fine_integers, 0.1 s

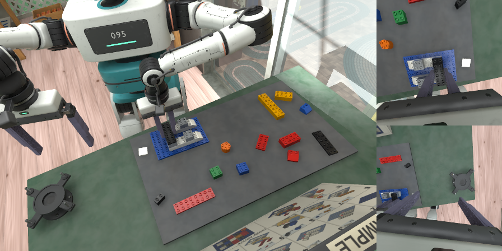R 495 -155 236, 0 0 -100, 0 -100 0, 128. L 371 102 67, 0 0 -100, 22 -97 0, 31. Base. Camera 895 177 718, -64 0 -77, 13 99 -10
49508,-15455,23615,-31402,24,-1,12800,37061,10207,6665,31189,3515,45,3081,0,0,0

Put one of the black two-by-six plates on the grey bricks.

49463,-15440,23677,-31405,15,-13,12800,37043,10213,6661,31198,3478,47,4581,-18,5,3
